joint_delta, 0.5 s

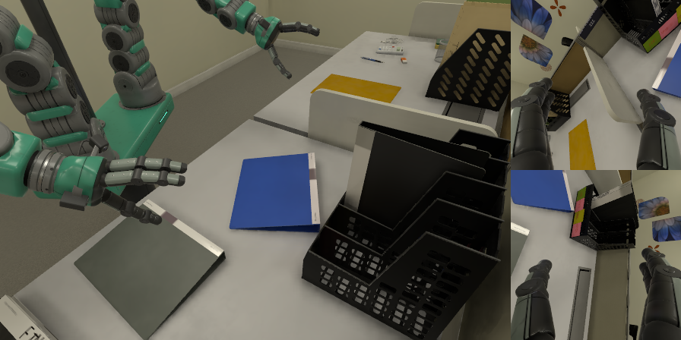R joints 64 3 26 32 16 12 -87, 442 -520 308, 85 19 -49, 52 -13 85, 126, tips 0 -75 146, 12 74 147, -12 74 147. L joints -6 2 -3 34 -33 -10 61, 666 68 330, 84 -34 -43, -54 -39 -74, 125, tips 0 71 147, 12 -71 148, -12 -71 148. Camera 644 -844 645, -12 76 -64, 99 10 -6

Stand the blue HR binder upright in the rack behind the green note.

R395467449519364463357497t500506503i500495502m500495502 L388542428418664647547491t500498499i500502499m500502499
